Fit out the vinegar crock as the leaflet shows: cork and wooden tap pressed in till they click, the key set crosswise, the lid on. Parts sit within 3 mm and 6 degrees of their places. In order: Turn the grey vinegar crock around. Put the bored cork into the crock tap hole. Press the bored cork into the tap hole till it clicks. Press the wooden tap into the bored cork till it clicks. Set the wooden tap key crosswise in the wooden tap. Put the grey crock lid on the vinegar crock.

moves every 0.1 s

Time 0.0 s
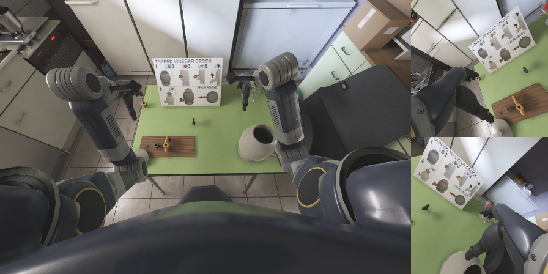C564 R539610355500600500495500600096t515488623i521606624m504606625r487607622l472604602e577616291 L434606342500600500505500400096t515512623i521394624m504394625r487393622l472396602e436623281

R500499499 L500499499
Rt500498499i500502499
Rt500492497i500509496m500505498r500503499
Rt499485492i500517490m500514492r500509495l499505497
Rt500481487i500522484m500517488r500516490l499511492
Rt503483487i500517487m500515488r500517488l498518484
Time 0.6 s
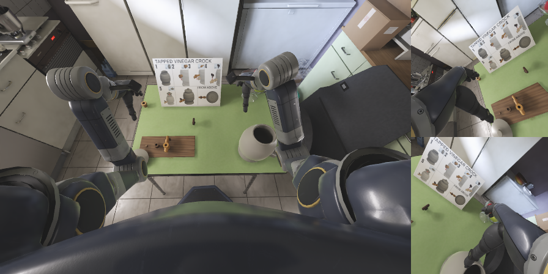C564 R539610355500600500495500600096t515473616i521620617m504618618r487615617l471609599e577616291 L434606342500600500505500400096t515512623i521394624m504394625r487393622l472396602e435623281

Rt502490490i500510490m500509492l499514487
Rt500496495i500505495m500508494r500507494
Rt497499498r500506495l499504495
Rt498500500i500500499m500502498r500503497
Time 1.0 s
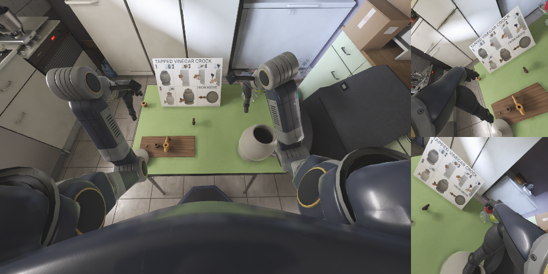C564 R539610355500600500495500600096t516464606i521630607m504629609r487628607l470623586e577616291 L434606342500600500505500400096t515512623i521394624m504394625r487393622l472396602e435623281

R505504495500503500500i500499500
R512510489500508500500i500498501m500499501r500499501l500501499
R519515482500512500500t500501501
R524518478500515500500t500504503i500497502m500499501r500498502l500500501
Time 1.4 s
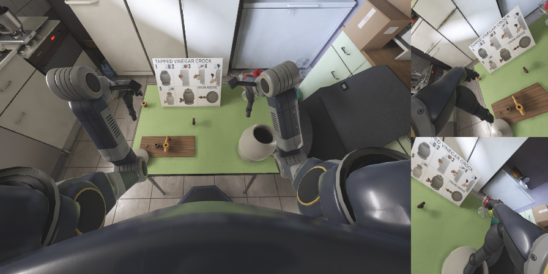C564 R544614351500600500506500600096t515464607i521628608m504629609r487629606l470624585e576620284 L434606342500600500505500400096t515512623i521394624m504394625r487393622l472396602e436622281

R527521476500518500500t500502502i500501500
R527523476500518500500t501505504i500498501m500498501r500498502l501498502
R527523477500518499500t501500500i500501500m500500501 L500500499
R527522477500518499500t500505503i500497502m500498501r500498502l501499502
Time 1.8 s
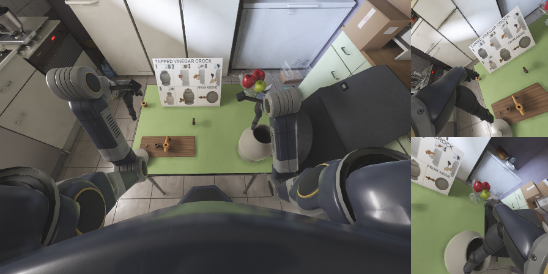C564 R555624341499600500532500595096t515468610i521627609m504628610r487627608l470622587e568628266 L434606342500600500505500400096t515512623i521394624m504394625r487393622l472396602e435623281

R527522477500518500500t500500501i500498503m500497503r500498501
R527522478500517500500t500503502i500498501m500498501r500498501
R523519481500514499500t500507504i500496502m500497501l500499501
R517514486500511499500t500499500i500498501m501500500
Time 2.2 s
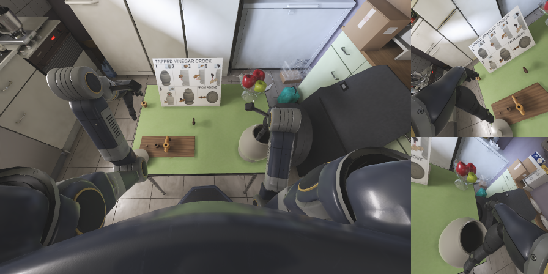C564 R567633332499600500555500584096t515472612i521624611m504625612r487625609l471620590e552631249 L434606342500600500505500400096t515512623i521394624m504394625r487393622l472396602e436623281

R510508492499507499500t500503502i500496503m500498501
R505503496t500507504i500494504m500497502
Rt500498499i500501499m500501500
Rt500502502i500501500m500500501
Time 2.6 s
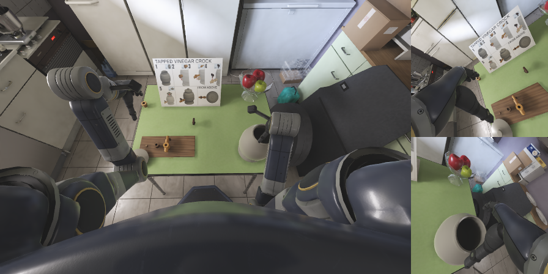C564 R570635330500600500560500580096t515477616i521619614m504623613r487625610l471619590e549631246 L434606342500600500505500400096t515512623i521394624m504394625r487393622l472396602e436623281

Rt500493496i500504498m500501500
Ri500502499
hold
R500499499
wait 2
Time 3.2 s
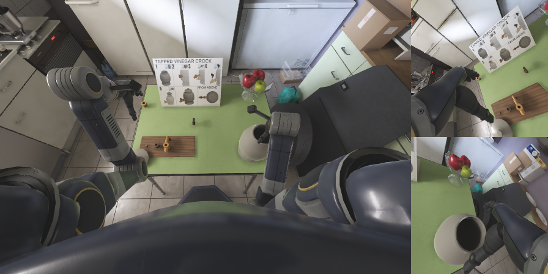C564 R570635330500600500560500580096t515470612i521624612m504624613r487625610l471619590e549631247 L434606342500600500505500400096t515512623i521394624m504394625r487393622l472396602e436623281

R500501498
R501511498501500501500
R503522499t500503502i500497503m500496503r500496503l501495504
R503525499t500509506i500489508m500489508r500488509l501488510
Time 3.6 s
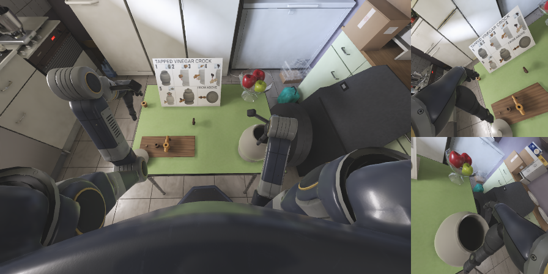C564 R570641330499600500560500580096t515471613i521622613m504622615r487623611l472616594e544630243 L434606342500600500505500400096t515512623i521394624m504394625r487393622l472396602e436623281

R502521499t500511507i500488508m500489508l501488510
R501512499i500487508m500489507r500488508l500489507
Rt500505503i500488506m500488505r500487505l500494504
Rt500503502i500489505m500488504r500487503l500494503
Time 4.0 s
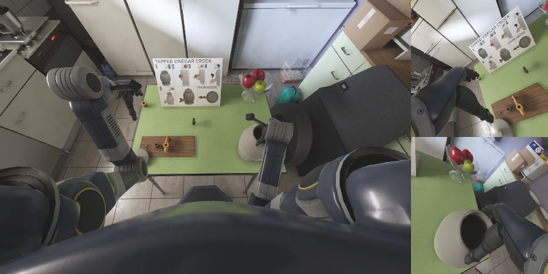C564 R571646330499600500560500580096t515482620i521609623m504607624r488606621l472602603e539629240 L434606342500600500505500400096t515512623i521394624m504394625r487393622l472396602e436623281

Rt500505503i500501499m500489502r500488501l500495503
Rt500505502i500498501m500502500r500499500l500501500
Rt500514503i500492503m500499500r500503500
Rt501526504i499483504m500495500
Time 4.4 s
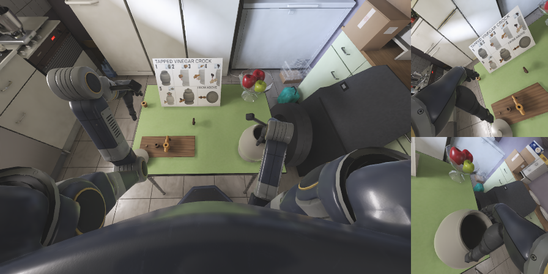C564 R571646330499600500560500580096t515485622i521610623m504607624r487603621l472600604e540629240 L434606342500600500505500400096t515512623i521394624m504394625r487393622l472396602e436623281

Rt501529504i499479505m500490501r500500501
R501501500500496500500t500527503i499475506m500484502r500495501l500501500
R501501500500491500500t500530503i500473507l500499501
R500501500500485500500t498530503r500497501
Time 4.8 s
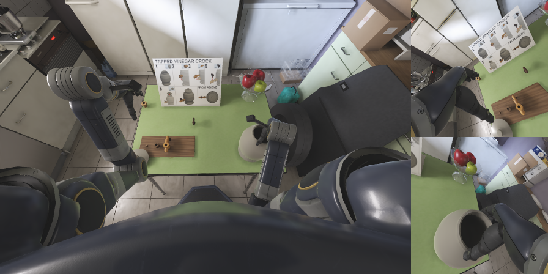C564 R571645330500600501553500585096t522486622i519609623m503605625r487600622l472600604e539629240 L434606342500600500505500400096t515512623i521394624m504394625r487393622l472396602e436623282

R499501500500480500500t493531503m501487501r501498500
R498502500500475500500t486532503m503489501
R497502500500471500500t478532502i504473506
R498502499499469500500t471532502i506475506m506489501r501498500
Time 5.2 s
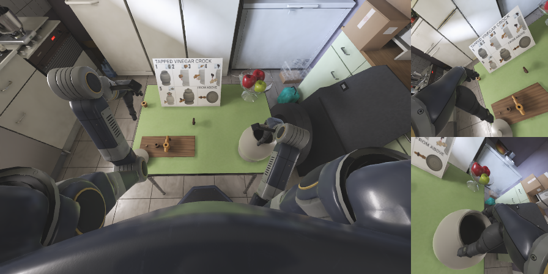C564 R571645330500600502525498597096t534487622i516607623m500604625r487600622l473598606e538628240 L435606342500600500505500400096t515512623i521394624m504394625r487393622l472396602e436623281

R499502499499468500500t464532501i507476506r501497500
R500503499499468500500
R500503499499468500500t471532500i506476506m506487501r501495501
R500503499499467500500
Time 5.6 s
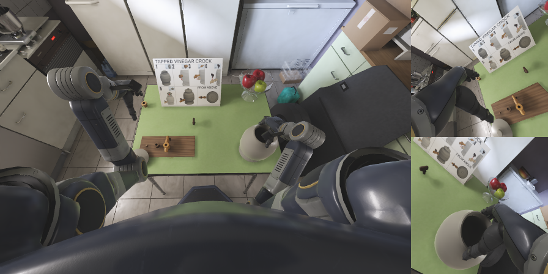C564 R571645330500600501485499599096t520486622i519607624m502606625r488603621l473598606e543630245 L434606342500600500505500400096t515512623i521394624m504394625r487393622l472396602e436623282

R499503499500467500500
R499503499500468500500t476532500i505477506m505486501
R499503499499468500500
R500504499500468500500
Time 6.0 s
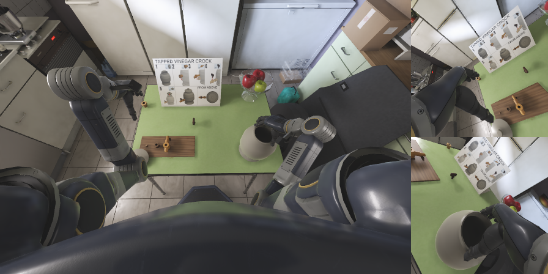C564 R571645330499600501448499585096t517485622i520607624m504606625r489603621l473598606e552631252 L435606342500600500505500400096t515512623i521394624m504394625r487393622l472396602e436623281

R500504499500467500500
R499504498500467499500e529498516
R499504498500467499500e529496515
R500504498499468500500
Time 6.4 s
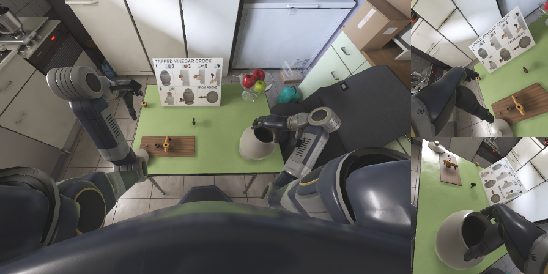C564 R571645330500600501419499559096t517485622i521607624m504606625r489603621l473598606e563630258 L435606342500600500505500400096t515512623i521394624m504394625r487393622l472396602e436623281

R500504499500468500500
R499504498500467499500
R499504498500467499500
R498504499500467500500t478531500i505478506m505486501r499493502e533489513
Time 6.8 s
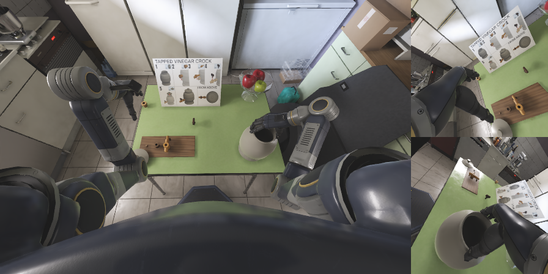C564 R571645330499600501403499523096t517485622i521607624m504606625r489603621l473598606e572628264 L434606342500600500505500400096t515512623i521394624m504394625r487393622l472396602e436623281

R499504499500467499500e541484509
R500504498500467499500e541481509
R500504498500467500500e538479512
R500504497499468500500e535477515
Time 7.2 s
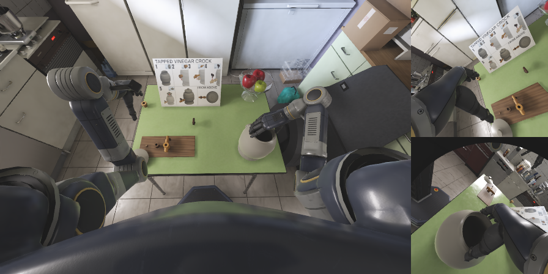C564 R570645330499600501402499482096t516486622i522606624m504607625r488604622l473598606e588621268 L434606342500600500505500400096t515512623i521394624m504394625r487393622l472396602e436623281

R500504497500468499500e531476517
R500504498500467499500e528475519
R500504498500467500500e524474521
R501504498500467500500e521473521
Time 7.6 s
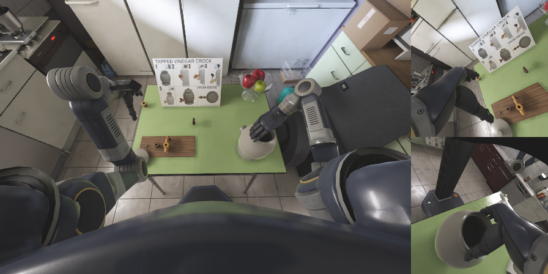C564 R571645330499600500416499446096t516486622i522606624m504607625r488603622l473598606e599611274 L434606342500600500505500400096t515512623i521394624m504394625r487393622l472396602e436623281

R501504498500467499500e518473522
R500504498500467499500e514474523
R500504498500468500500m506485501r500494501e511474523
R500504498501470500500e510473522
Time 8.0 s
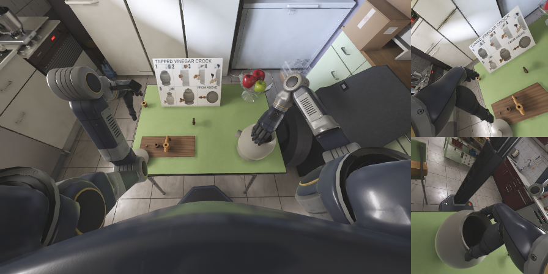C564 R571645329499600500443500418096t516486622i522606624m505607625r488604622l473598606e606600282 L434606342500600500505500400096t515512623i521394624m504394625r487393622l472396602e436623281

R500504499501473499500e509472521
R500504499500477499500e506475519
R500504499500483500500e504480515
R500504499501495500500t480530500r499492502e505485506
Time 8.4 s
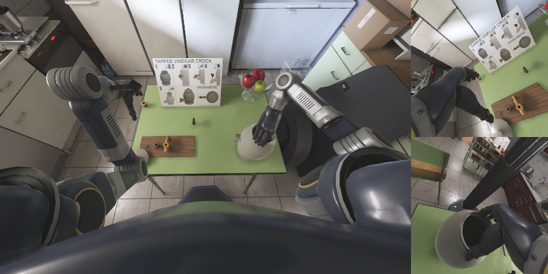C564 R571645329500600500461500408096t516486622i523606624m505607625r488604622l473598606e610590288 L435606342500600500505500400096t515512623i521394624m504394625r487393622l472396602e436622281

R500504499501504500500e506489500
R500504499501503500500e503494500
Rt486529501i500479505e500498502
Rt490528501m502484501
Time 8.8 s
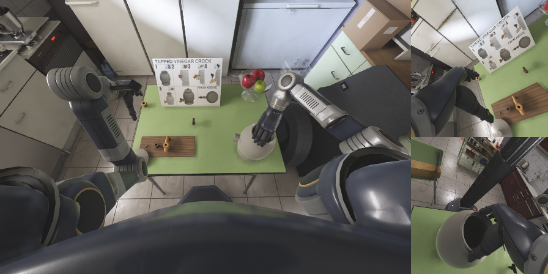C564 R571645329499600500454500411096t509486622i525606624m507608625r489605622l473598606e611587288 L434606342500600500505500400096t515512623i521394624m504394625r487393622l472396602e435623281

Rt492528502
Rt494521502i499485504m501488501r499493502
R499503499501497500500t497507502i500495502m501496501r500498501l500501500
Rt499499500i500501500m500501500r500501500e501494503
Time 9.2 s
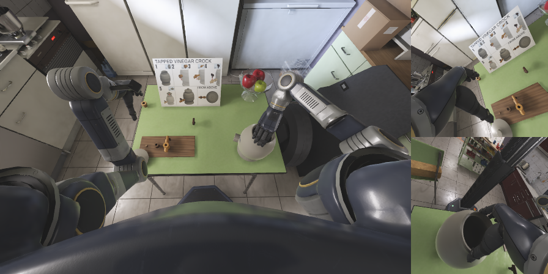C564 R571645329499600500455499411096t511484621i524606624m507608625r489605622l473598605e611587288 L434606342500600500505500400096t515512623i521394624m504394625r487393622l472396602e435623281

Rt499499500i501503499m500502499r500502499l500502499
R500501500501499499500t498499499i501506497m500504497r500504498l500503499
R500493499501503499500t498498499m501504497r500505498l500503498e504491501
R500483499501507500500t501490495i498511493m499511493r500508495l500515490e509482499
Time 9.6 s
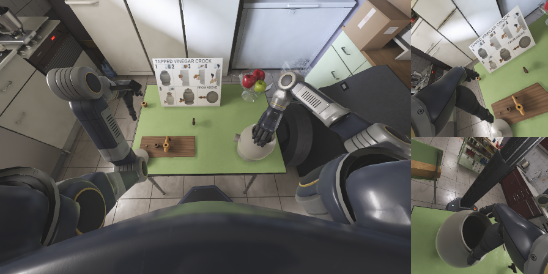C564 R571643329500600501452500412096t509482620i525609623m507612622r489610620l473600605e613584288 L434606342500600500505500400096t515512623i521394624m504394625r487393622l472396602e435623281

R500478499500511500500t506486492i497516488m498511492r499511493l499519485e511477497
R502477499500513500500t505489493i497513490m497510493l498517487e510478496
R510478503500514500500t505495496i498505495r499509494e510478494
R518479507500516501500t502500499i499501498m499502499e509483491
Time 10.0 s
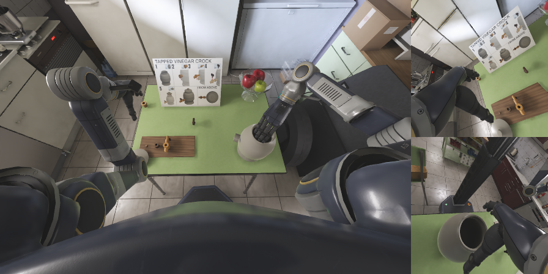C564 R574634330500600500435500424096t515469613i522623613m504624614r488622612l472617592e618574286 L434606342500600500505500400096t515512623i521394624m504394625r487393622l472396602e435623281

R524479510500518501500t499501500l499503497e508488489
R526479511500518500500t499501500
R526480511500518500500
R526480512500518500500
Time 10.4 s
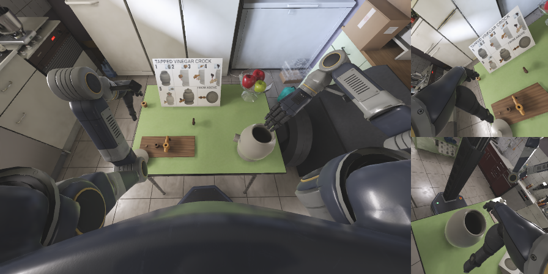C564 R585625336499600500417500445096t515471613i521623613m504624614r488624611l471619590e621570281 L434606342500600500505500400096t515512623i521394624m504394625r487393622l472396602e435623281

R525480512500518500500
R525480513500518499500e503489497
R525481513500518499500e503486497
R525481512501518500500
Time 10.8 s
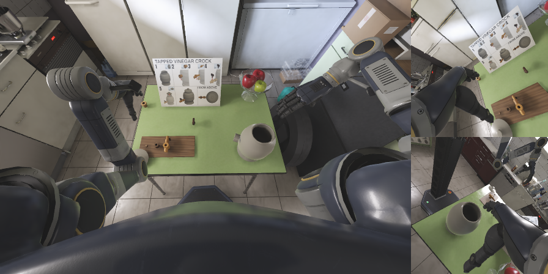C564 R597616342500600500405500470096t515471613i521623613m504624614r488624611l471619590e622565278 L434606342500600500505500400096t515512623i521394624m504394625r487393622l472396602e435623281

R525481511501517500500
R523482510500516499500
R517485508500513499500
R512489505500509500500
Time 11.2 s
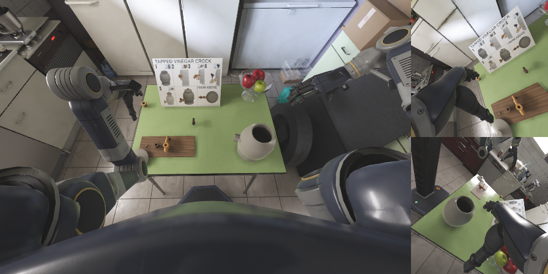C564 R606609346500600500400500491096t515471613i521623613m504624614r488624611l471619590e623562277 L434606342500600500505500400096t515512623i521394624m504394625r487393622l472396602e435623281

R506494502
hold
hold
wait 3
R498499499
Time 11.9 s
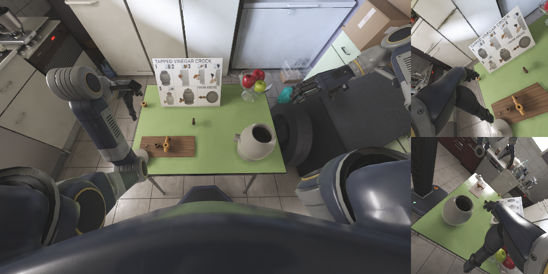C564 R607609347500600500400500493096t515471613i521623613m504624614r488624611l471619590e623561278 L434606342500600500505500400096t515512623i521394624m504394625r487393622l472396602e435623281

hold
hold
hold
B504500500
B513500500
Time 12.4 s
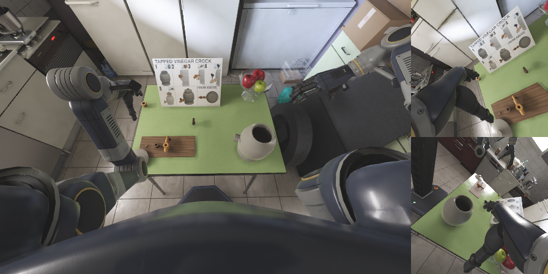C564 R607608347500600500400500493096t515471613i521623613m504624614r488624611l471619590e623561278 L434606342500600500505500400096t515512623i521394624m504394625r487393622l472396602e435623282

B526500500
R498501503 B535500500
B538500500
B533500500
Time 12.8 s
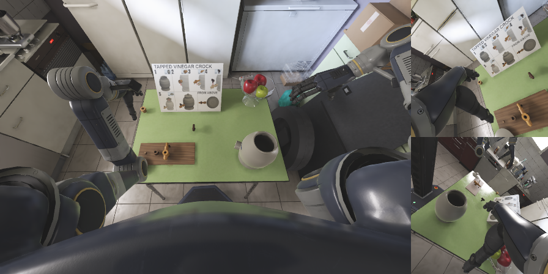C564 R607609347500600500400500493096t515471613i521623613m504624614r488624611l471619590e623562278 L434606342500600500505500400096t515512623i521394624m504394625r487393622l472396602e435623281

B523500500
R500496491501501500500
hold
hold
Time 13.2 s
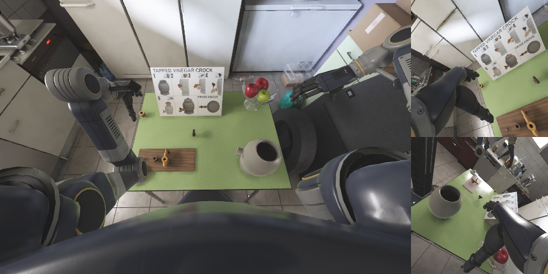C565 R607608345500600500400500494096t515471613i521623613m504624614r488624611l471619590e623561274 L434606340500600499505499400096t515512623i521394624m504394625r487393622l472396602e435623279

hold
hold
hold
hold
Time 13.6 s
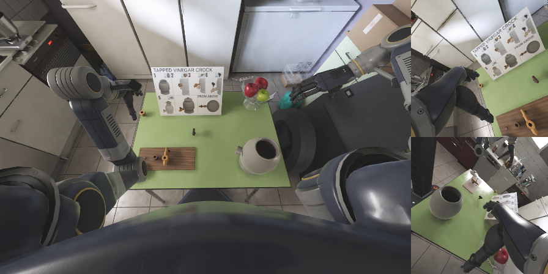C564 R607609347500600500400500494096t515471613i521623613m504624614r488624611l471619590e623562277 L434606342500600499505499400096t515512623i521394624m504394625r487393622l472396602e435623281

hold
hold
R499498497
R499500499
